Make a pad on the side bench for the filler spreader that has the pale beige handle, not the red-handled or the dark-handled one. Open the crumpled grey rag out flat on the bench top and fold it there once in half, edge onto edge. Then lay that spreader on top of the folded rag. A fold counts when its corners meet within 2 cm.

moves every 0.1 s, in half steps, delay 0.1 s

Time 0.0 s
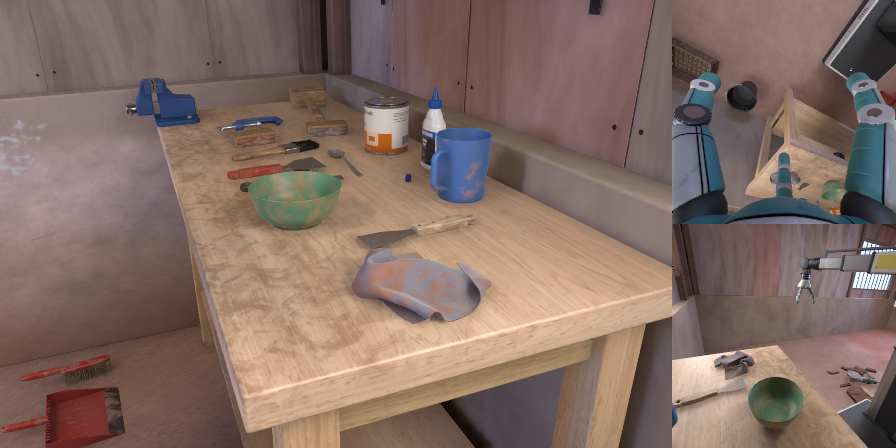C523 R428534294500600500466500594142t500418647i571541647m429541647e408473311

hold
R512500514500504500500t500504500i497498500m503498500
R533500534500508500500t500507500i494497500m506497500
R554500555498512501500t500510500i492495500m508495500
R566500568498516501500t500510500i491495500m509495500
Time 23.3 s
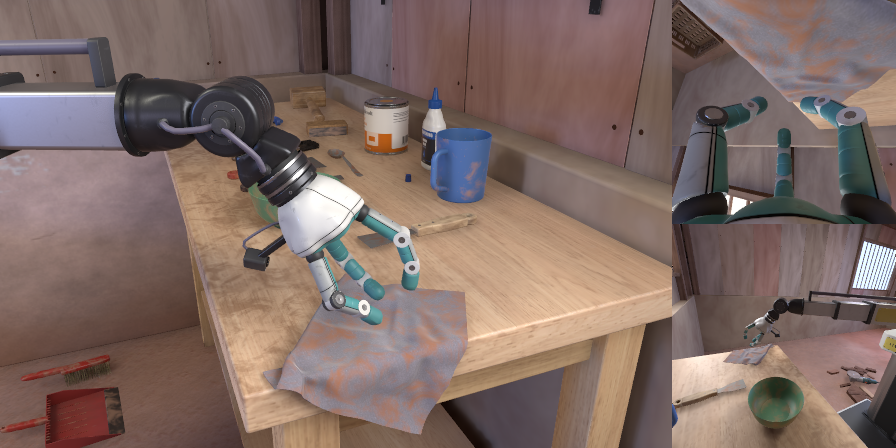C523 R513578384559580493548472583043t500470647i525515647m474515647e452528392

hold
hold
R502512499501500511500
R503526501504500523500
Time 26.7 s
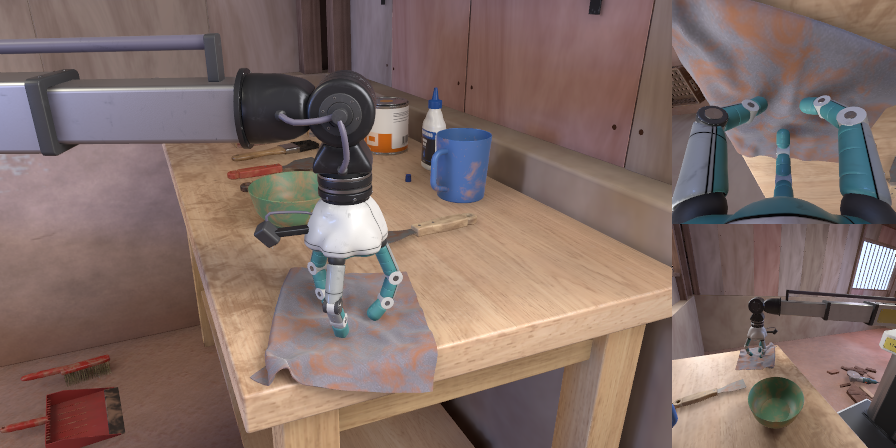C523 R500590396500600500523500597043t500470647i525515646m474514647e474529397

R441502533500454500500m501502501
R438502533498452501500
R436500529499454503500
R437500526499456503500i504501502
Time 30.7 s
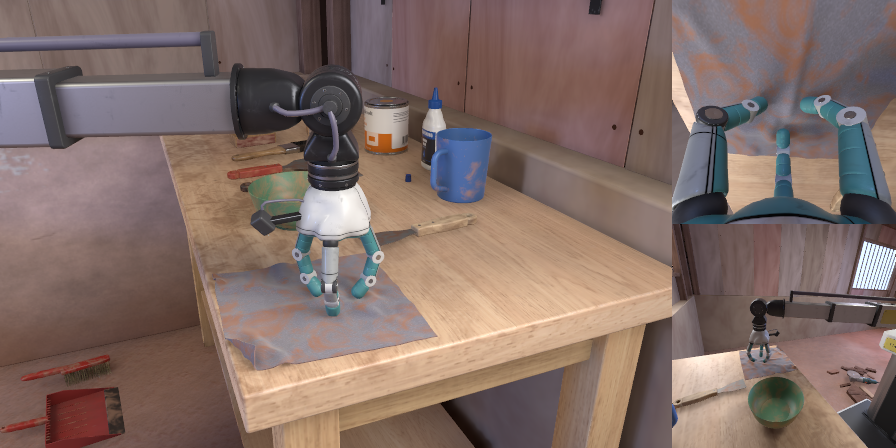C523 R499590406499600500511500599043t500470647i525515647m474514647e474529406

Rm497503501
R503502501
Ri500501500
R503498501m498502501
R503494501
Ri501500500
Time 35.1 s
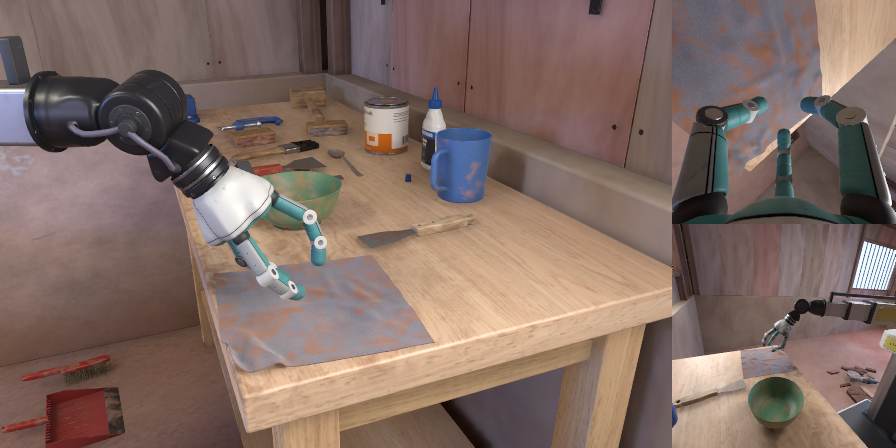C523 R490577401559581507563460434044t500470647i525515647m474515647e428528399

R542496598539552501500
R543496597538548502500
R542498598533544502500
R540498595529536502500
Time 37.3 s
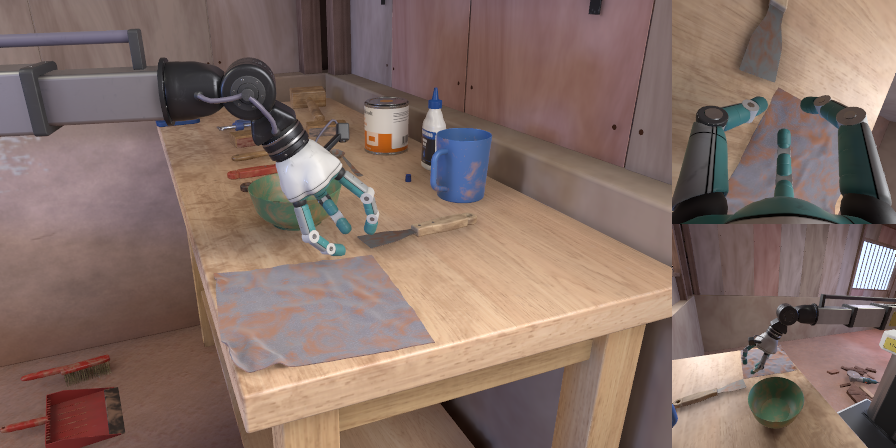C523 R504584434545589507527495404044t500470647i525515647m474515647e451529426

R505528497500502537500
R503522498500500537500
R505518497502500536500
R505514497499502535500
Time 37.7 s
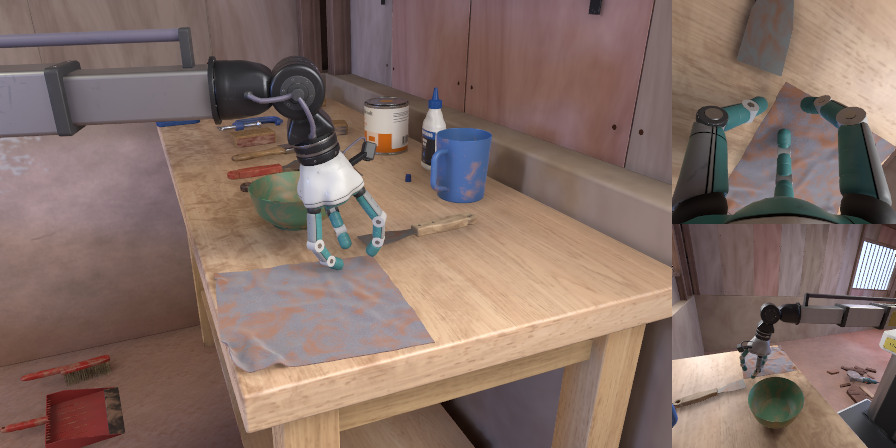C523 R504589433520598507527502404043t500470647i525515647m474515646e467529426

R505510497499502535500
R506506499500500528500m498501501
R504502500500500521500
Ri501500500m496502502
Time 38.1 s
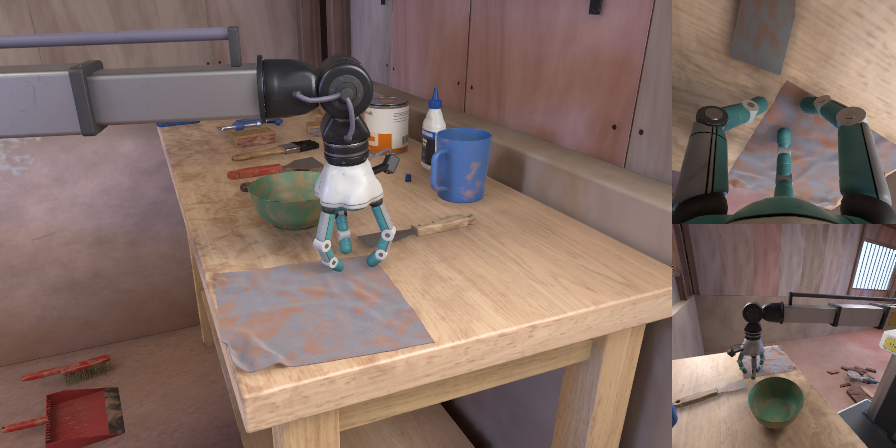C523 R504590433500600507525506403042t500470647i525515646m476514646e479529426

hold
Rm497502502
Rm496503502
Rt500502500i500500501m499501501
Rt500505500i497498501m503499501
Rt500505500m503498501
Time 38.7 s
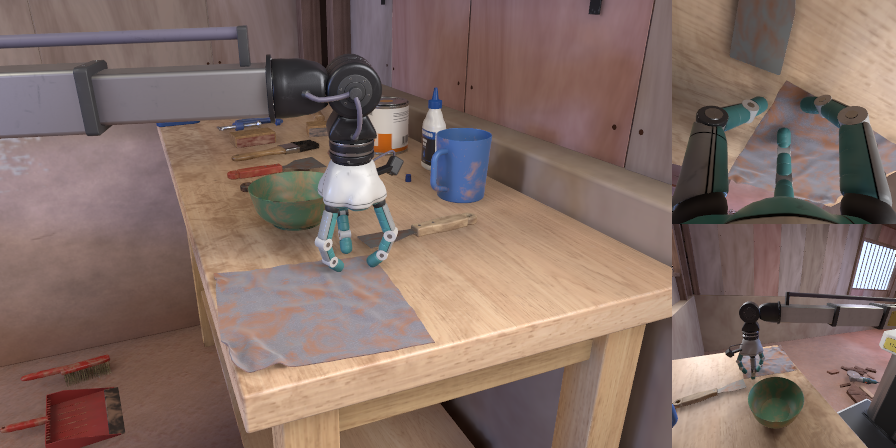C523 R504590433499600506525506403041t500471647i526515646m476514646e480529426

Rt500505500i497498501m503498501
Rt500505500i496499500m504498500
R501500502t500505500i496499500m504498500
Rt500505500i496499501
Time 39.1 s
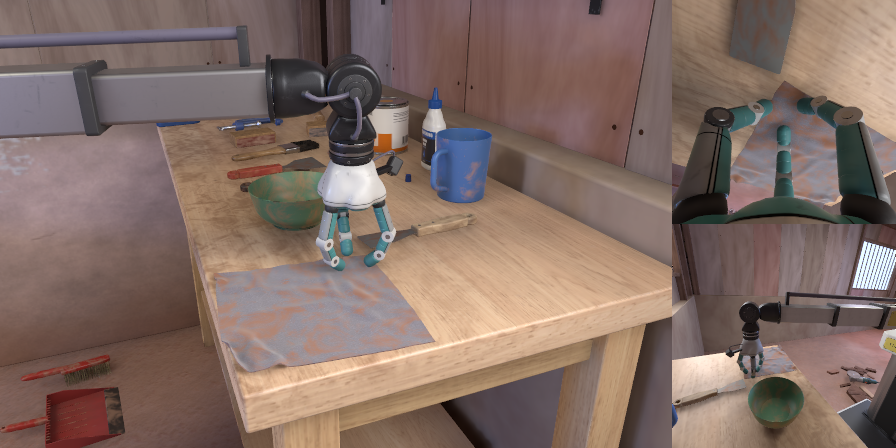C523 R504590433498600506525506403030t500478647i522512646m480511646e480529426

Rt500505500i497499501m503498501
Rt500505500i497498501m503498501
Rt500505500i496498500m504498500
Rt500505500i496498500m504498500
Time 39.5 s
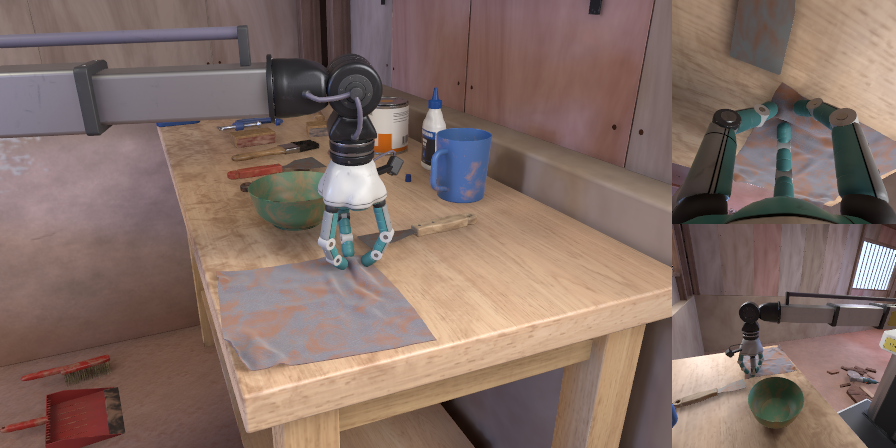C523 R504590433498600506525507403020t500484647i518510646m484509647e480529426

Rt500505500i496498500m504498500
Rt500505500i497498500m504498500
Rt500505500i497498500m504498500
Rt500505500i497498500m504498500
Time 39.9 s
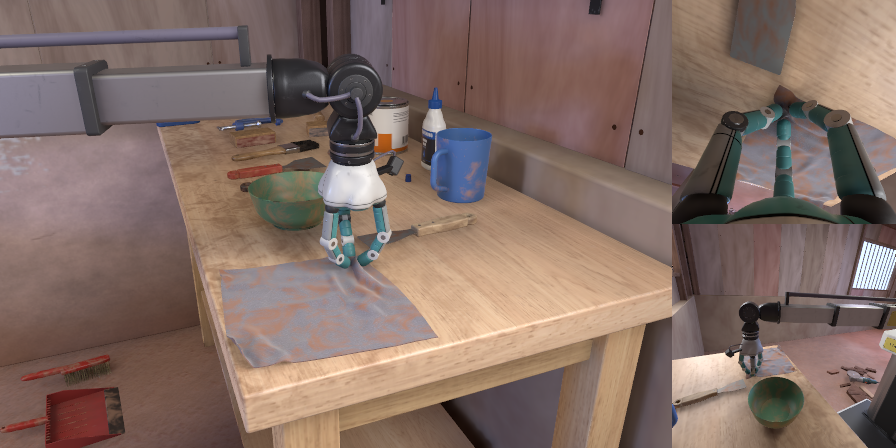C523 R504590433498600507525507403009t500490647i513508646m489506646e480529426

Rt500505499i497498500m504498500
Rt500506499i496498500m504498500
Rt500506499i496498500m501499500
Rt500502499i496498500
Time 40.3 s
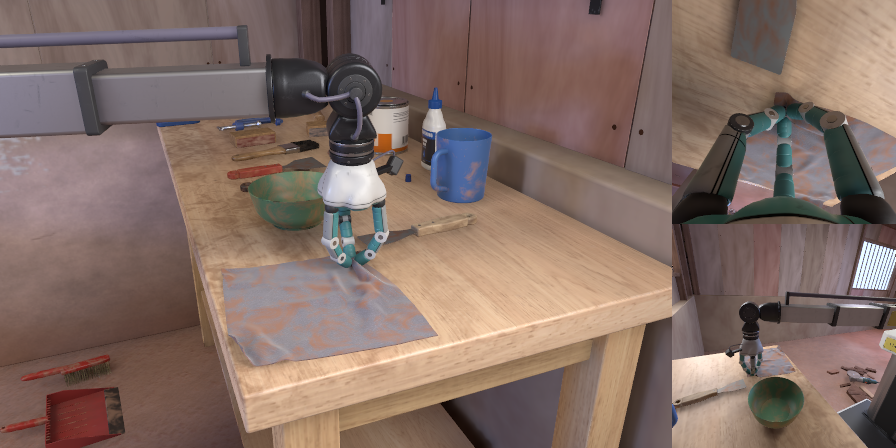C523 R504590433498600507525507403003t500493648i510506647m491506647e480529426

Ri495497500
Rt500505498i498498499m503498499
Rt500509496i494496496m507496496
Rt500511495i491495494m510494494
hold
hold
Ri492494495
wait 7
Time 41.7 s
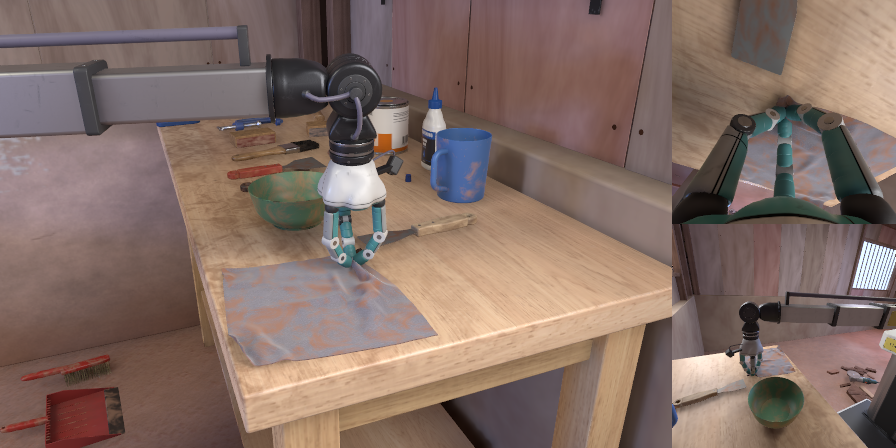C523 R504590433498600507525507403002t500494648i508506647m491506647e480529426

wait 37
R501500497511500503500
R500496496522500506500
R501490493532500507500
R498482492537500509500
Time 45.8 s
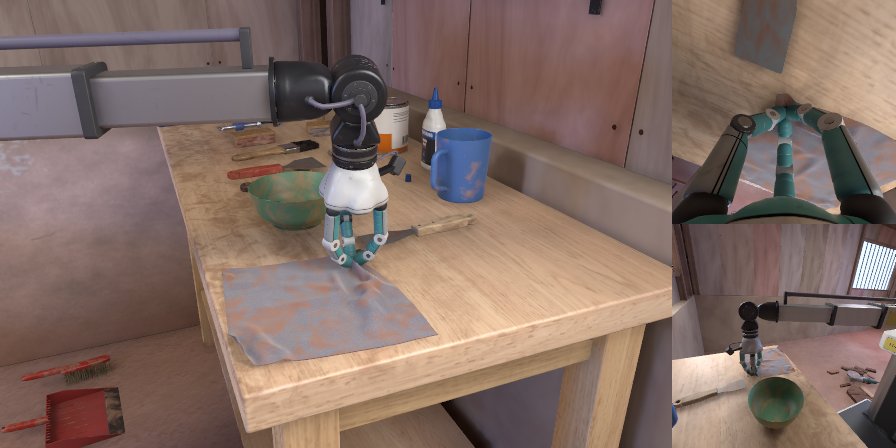C523 R504589433495598520525521405002t500494648i508506647m491506647e482529418

R497474490538500511500
R496470489538500511500
R495464482540500510500
R493458476540500510500
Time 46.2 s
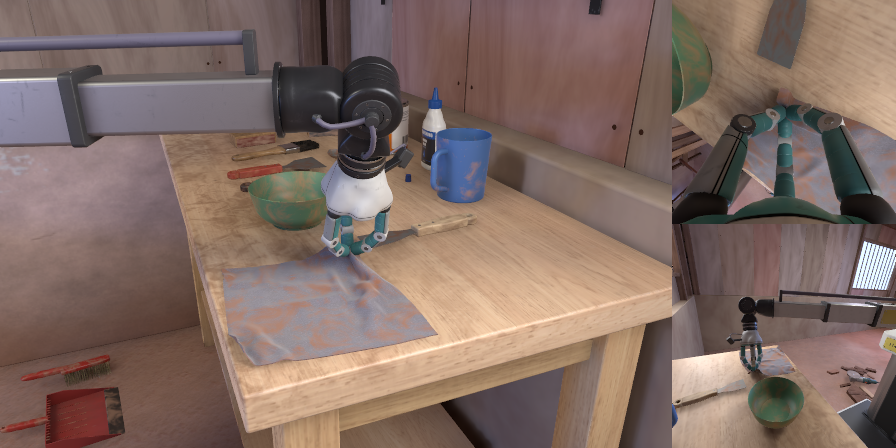C523 R503583431488588546522548415002t500494648i508506647m491506647e485529402

R492454470541500511500
R492450461541500511500
R491446448538500511500
R493446435534500508500
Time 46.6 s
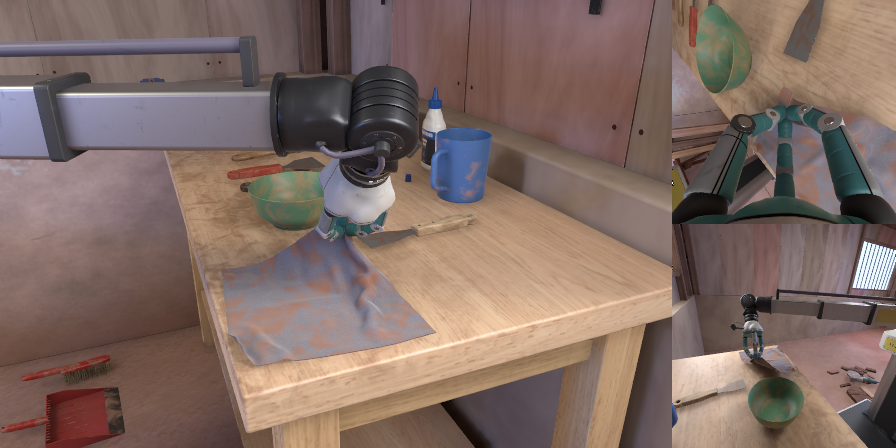C523 R501572423482570569517572433002t500494648i508506647m492507647e487529383

R505458424525500507500
R523476418514500504500
R539498423501500502500
R547518430489500497500
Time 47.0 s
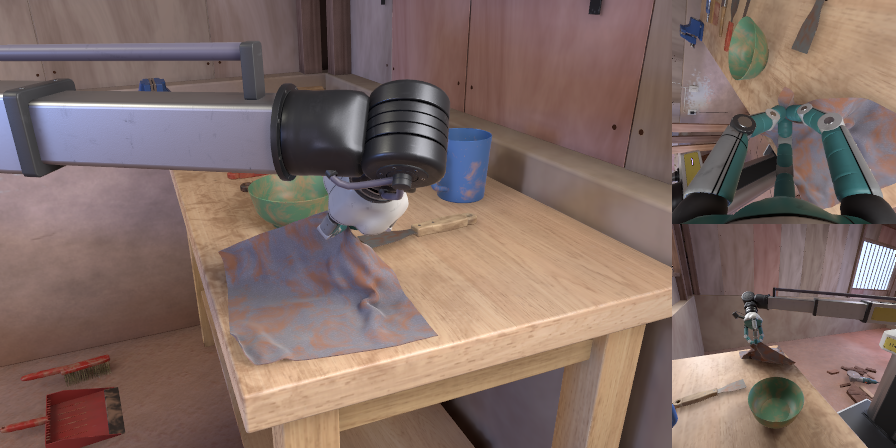C523 R505566407480561577515579441002t500494648i508506647m492507647e492529365

R550538442478498494500
R548548455468500493500
R538542469471500493500
R526530481478500494500
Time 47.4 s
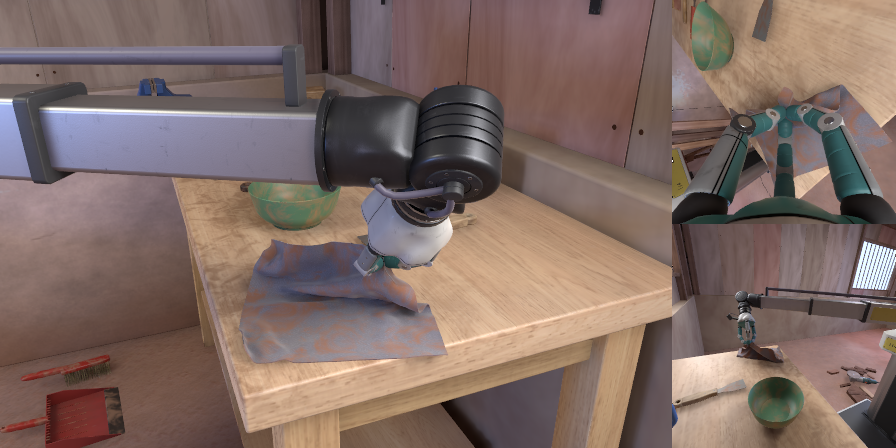C523 R515575396483575564519566428002t500494648i508506647m492507647e500529362

R513518490488500495500
hold
hold
hold
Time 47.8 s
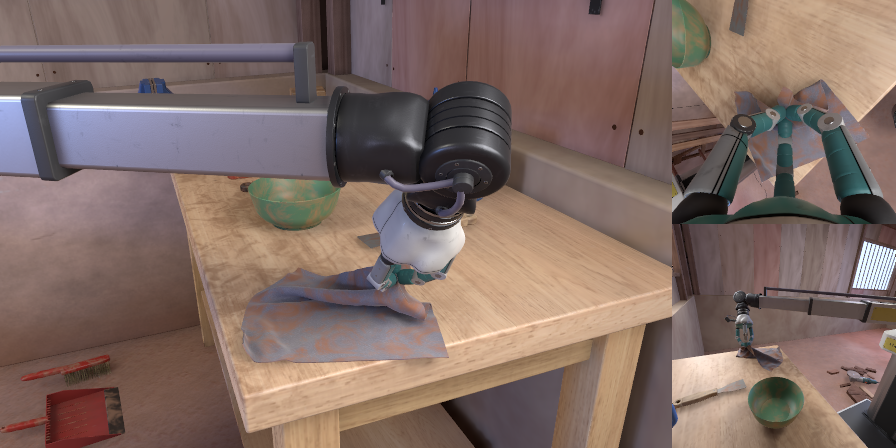C523 R517577395485578560520562424002t500494648i508506647m492507647e501529363

hold
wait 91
R503502489499506503500
R508502477499510503500
R513502465498516504500
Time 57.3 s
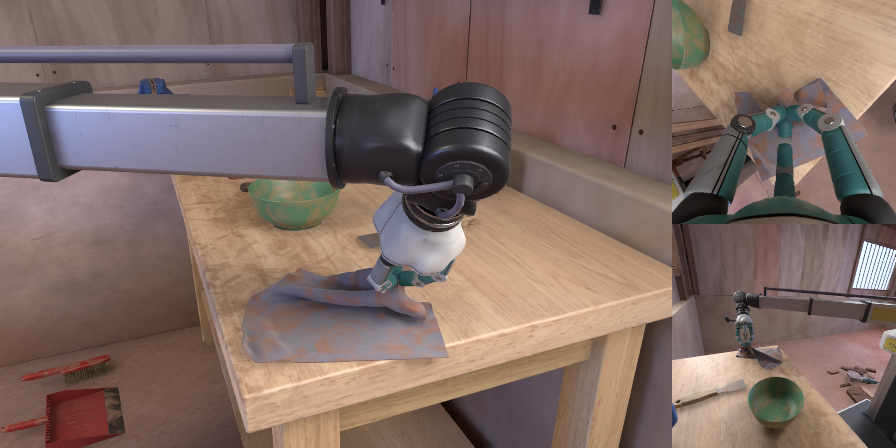C523 R517577393486578560516562423002t500494648i508506646m492507647e501529361

R513502463497518502500
R512502468497512502500
R509502479
R505500488498502501500
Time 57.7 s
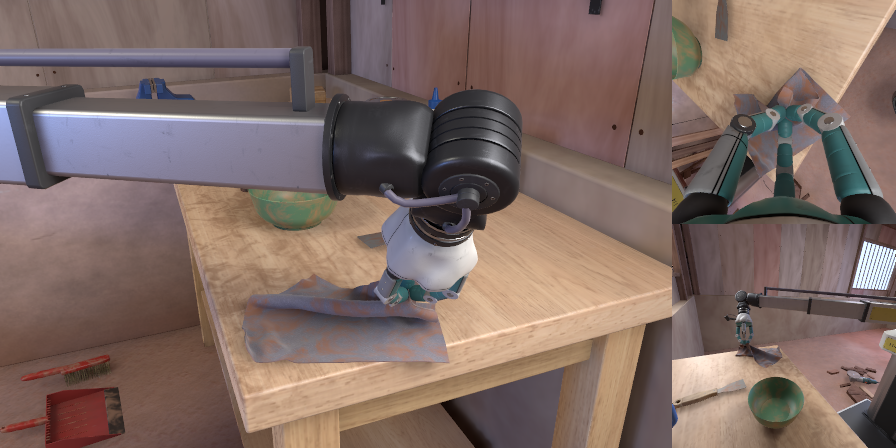C523 R520578386490579560509561421002t500494648i508506646m492507647e502529355

hold
hold
hold
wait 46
R502506495495500498500
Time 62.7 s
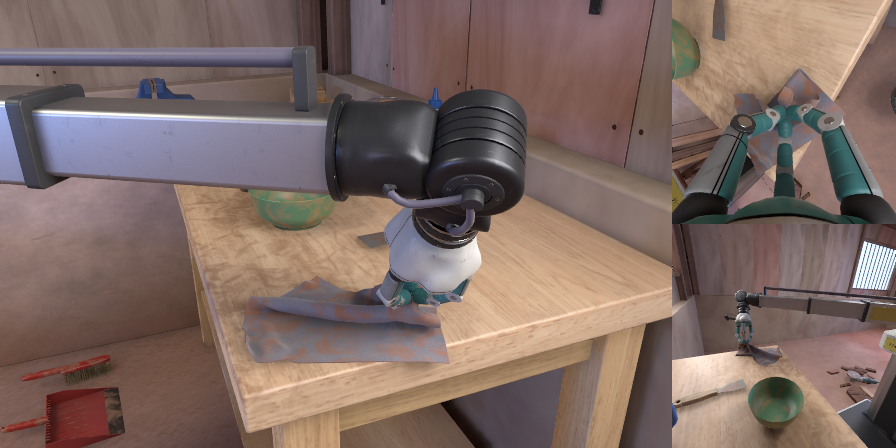C523 R520578386490580560508560421002t500494648i508506646m492507647e502529355

R502512487490500499500t500507496i494495496m507494496
R504516482487500498500t500500498i499498498m502497498
R505518476485500497500t500498499i499498500m501498500
R506518474485500497500t500494499i503500501m498500500
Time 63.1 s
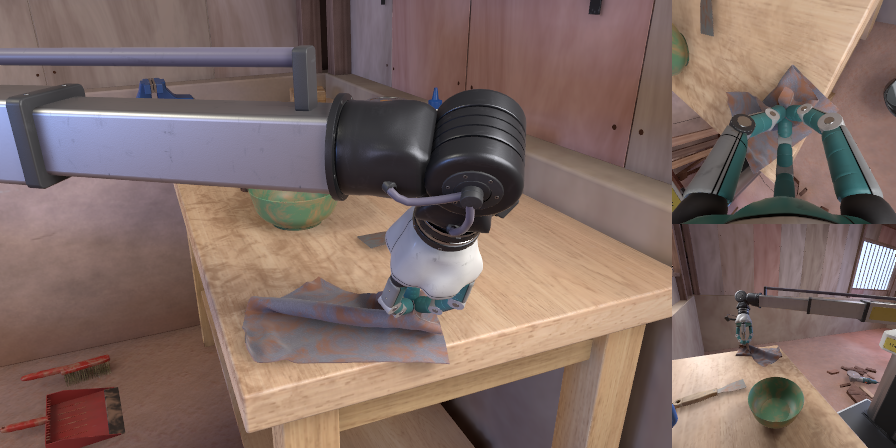C523 R521580383491584554509554417003t500492647i508506646m491506647e501529355

R506514474487500498500t500497499i501500501m499500500
R507510471490500499500t500494499i504502500m497501499
R506506469t500499500i501501500m499500500
R506502467t500496500i504502500m496502500
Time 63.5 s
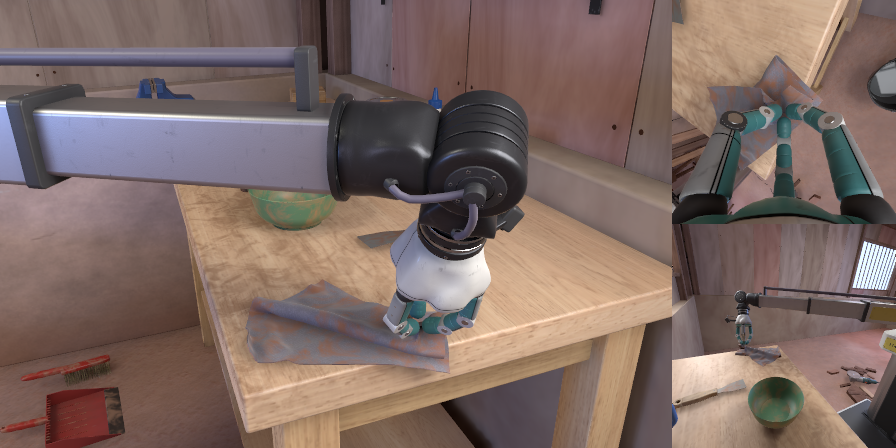C523 R522583376492588546509547412009t500487646i511506647m490506646e502529353

R506502469t500498500i502501500m497502500
R505502476t500495500i505503500m495503500
R505500484t500493500i507504500m493504500
Rt500493500
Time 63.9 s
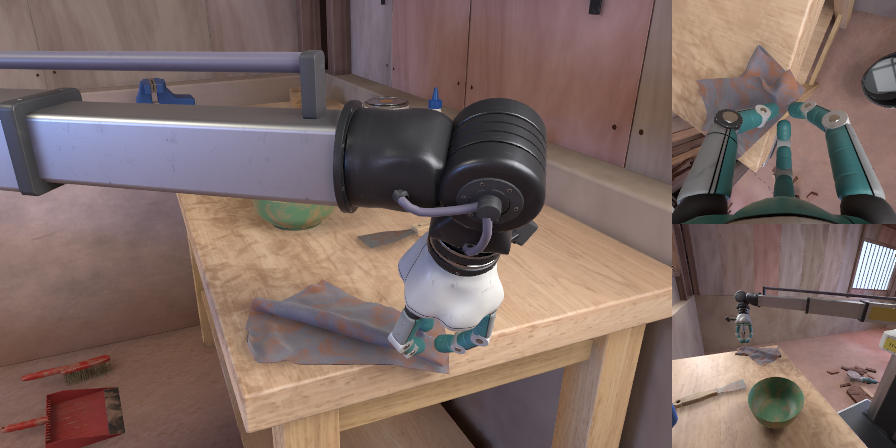C523 R523583371492588546509547412017t500483646i514508647m485508646e504529348

hold
hold
R499500498i501501500
hold
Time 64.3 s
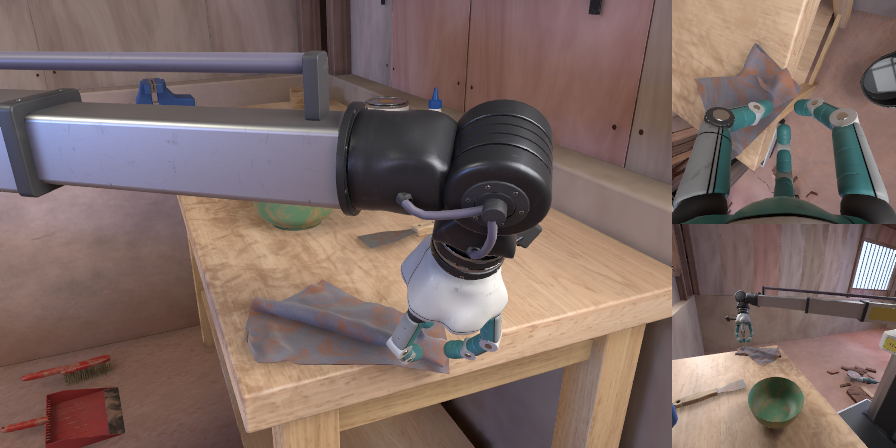C523 R523583370492588546509547412029t500477646i519511647m481511646e504529348

hold
Rt500497500i503502500m497502500
hold
Ri502501500
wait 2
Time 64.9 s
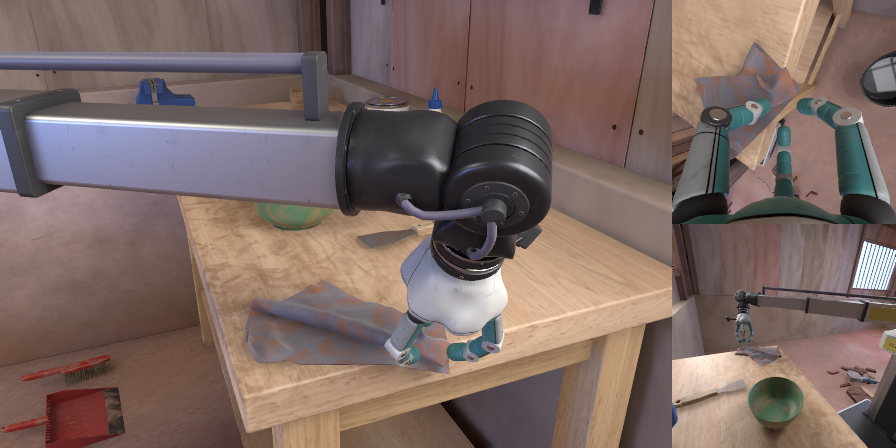C523 R523583370492588546509547412035t500474646i522513647m478513646e504529348

hold
R504492482505500502500
R508484466515500503500
R507474464523500503500
R504468479528500505500
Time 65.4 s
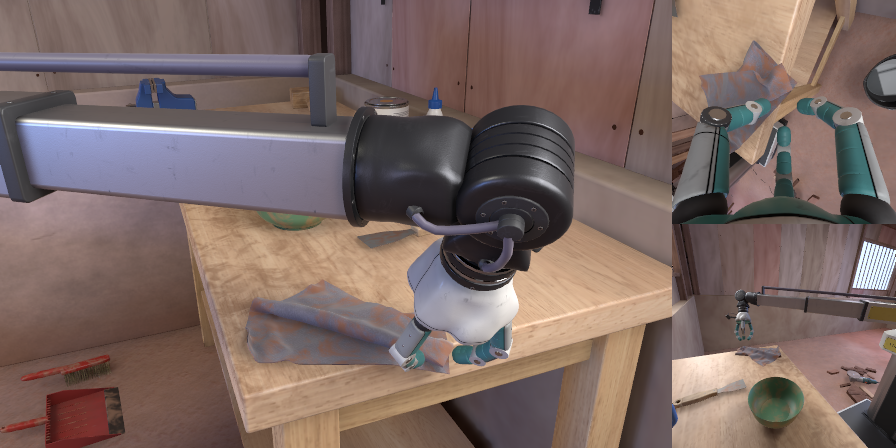C523 R525580365491583554509555417035t500474646i522513647m478513646e506529339

R501470490524500505500
R502478496517500502500
R500486500
R497494499503500501500
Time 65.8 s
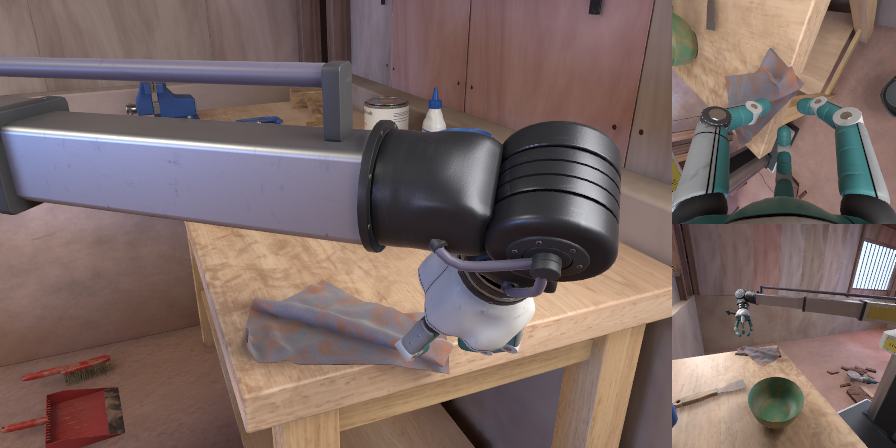C523 R525575364489576565508565425035t500474646i522513647m478513646e507529332

hold
hold
R501500506501512497500t500501500i498499500m501499500
R501500513501524493500t500504500i496498500m504498500
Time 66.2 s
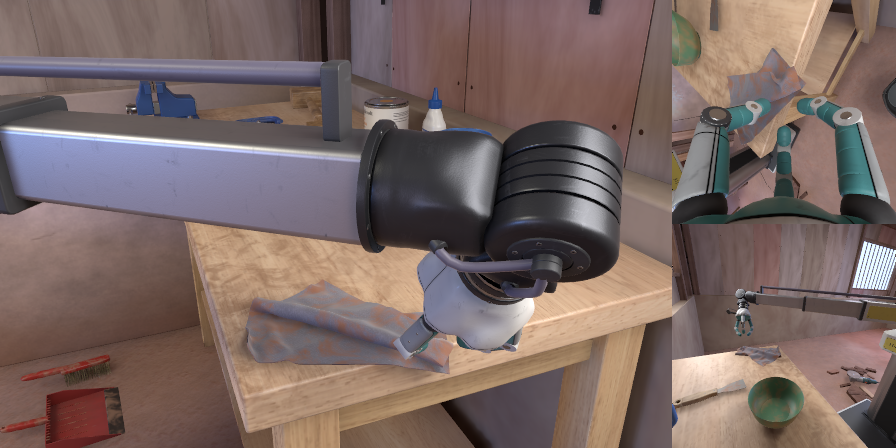C523 R525575364491575565505566425035t500474646i522513647m478513646e506529332

R497502520500534491500
R499502523497540490500t500501500i498499499m501499500
R500502525496542489500t500504499i494496498m505497498
R500502525496544489500t500499500i500499500m500500501
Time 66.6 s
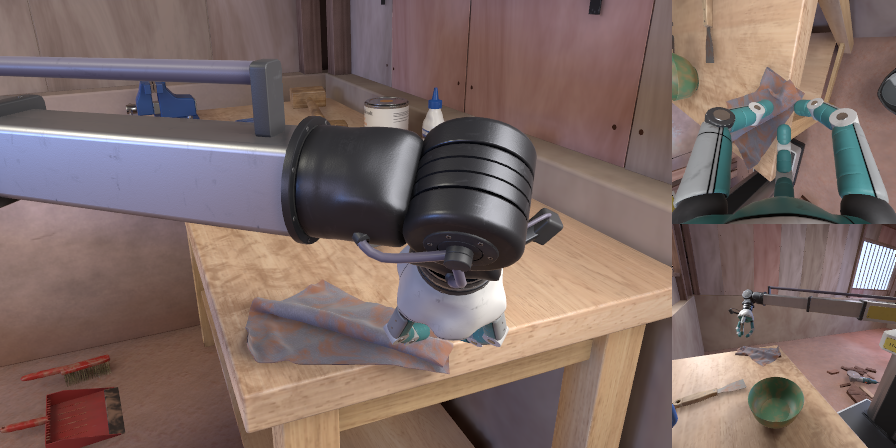C523 R525576369514576563489565424027t500478646i518510646m481511646e492529338

R500502525494544490500t500502499i497498499m504498499
R500502525492544491500t500500501i502501501m499501501
R500502528492544491500t500501500i498499500m502499499
R500502528491544492500t500504499i494497498m506497498
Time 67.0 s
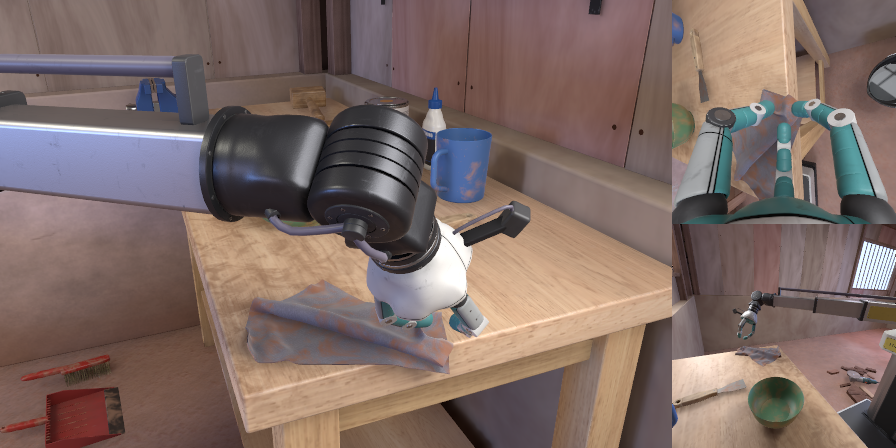C523 R526576374538577551470563428024t500479646i517509646m483510646e478529350

R501502527489546493500t500500501i501501500m499501500
R501502527489546493500t500499501
R502502529488544495500
R502502529488544495500m498501501
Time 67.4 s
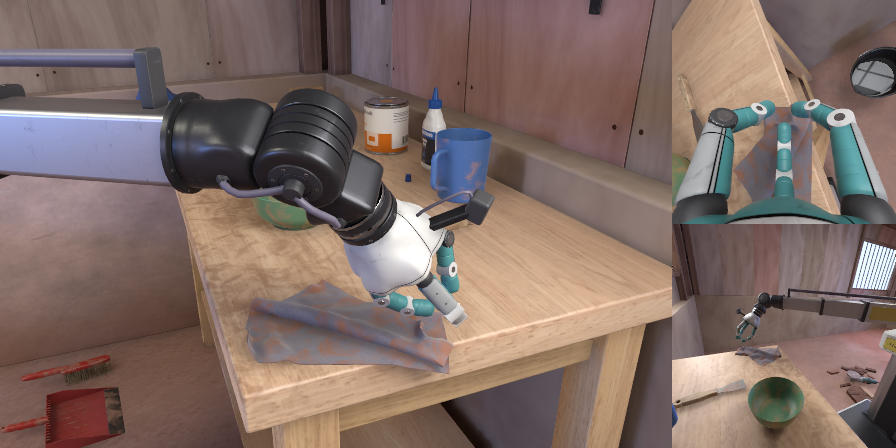C523 R527577379555578529450559437024t500479647i517510646m483510646e468529367

R502502529487546498500i501501501
R502502529488546500500
R503502530493548499500
R504502532497546502500
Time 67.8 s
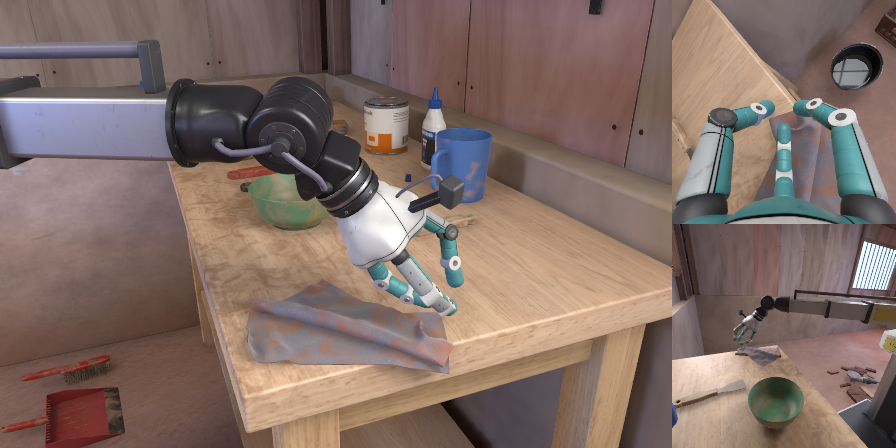C523 R528577384561579503431555453026t500479647i518511647m482511647e465529385

R506502538501532502500
R507504537504516502500
R504504523
R501502511
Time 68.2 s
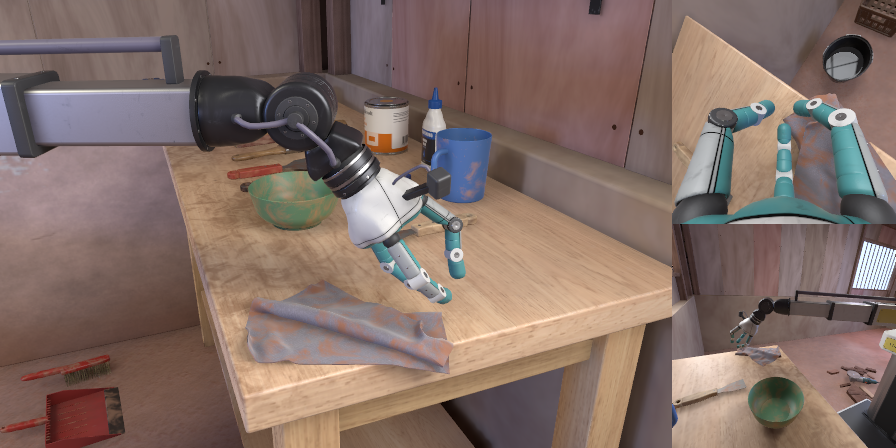C523 R529578391560580495424555465026t500479647i518511647m482511647e467529395

R499500503500500500500
R500500500
R500502500501500502500t500502500i498499500m501499500
R500512500500500509500t500503499i496498499m503498499
R502522499501500518500t500507497i492495496m508495496
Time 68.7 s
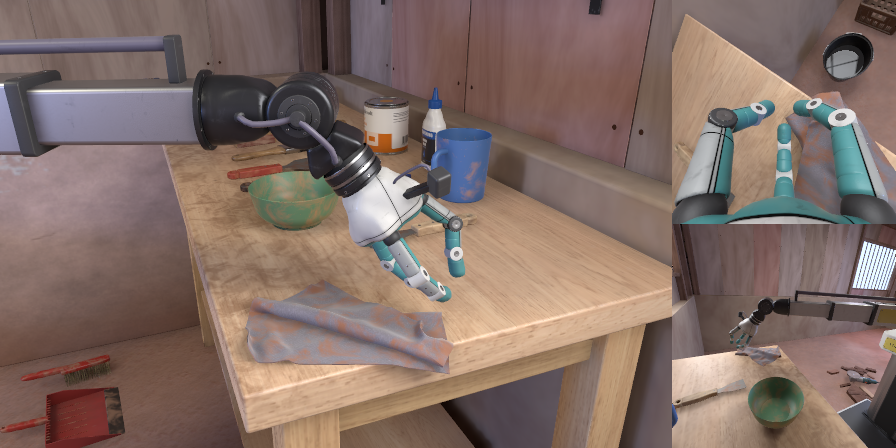C523 R529578391559581495423554465024t500480647i517510647m482510647e468529396

R503528501503500526500t500501500i499499500m501499500
R503532501503500530500t500498501i502501501
R503530501504500535500i504502502
R504528502502500536500
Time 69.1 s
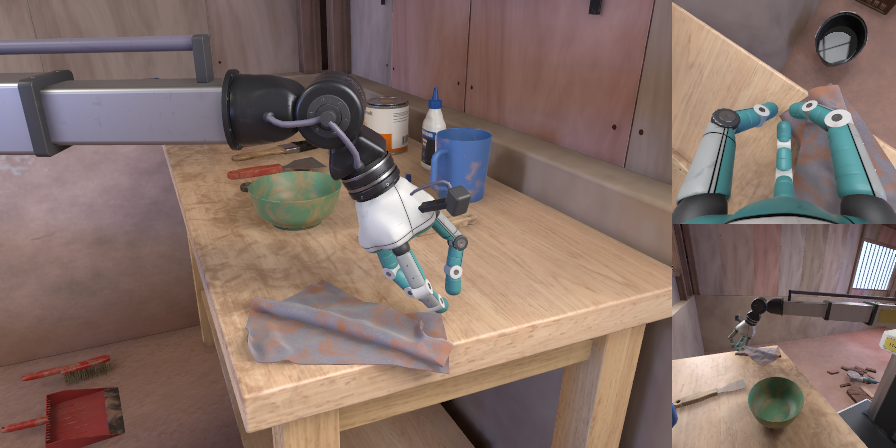C523 R529585391543590496414539466019t500482646i515509646m485509646e479529395

R504522502502500536500
R503518501504500535500
R504514500504500535500
R504510500503500533500
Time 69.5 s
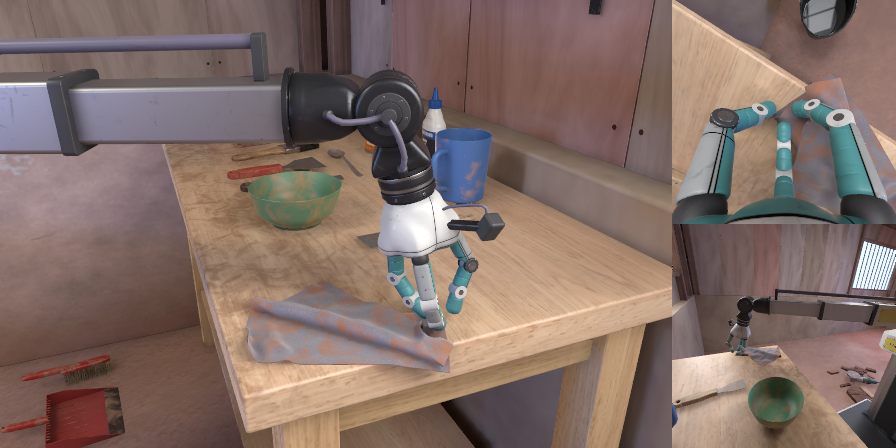C523 R529589392518598498407517466021t500481647i516509647m484509646e494529394

R503506501501500527500
R501504502502500520500
R501502502m498502501
Ri500502501
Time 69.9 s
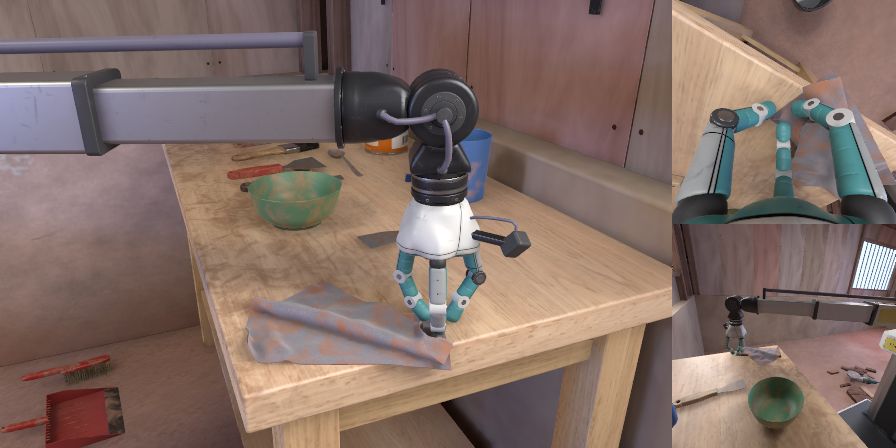C523 R529590392501600500406500466020t500481647i516508646m485508646e503529393

Rm498502502
Ri501503501m498502502
R500502500500498500500m497503502
R502502499500488500500
R503502498500474500500i501503502
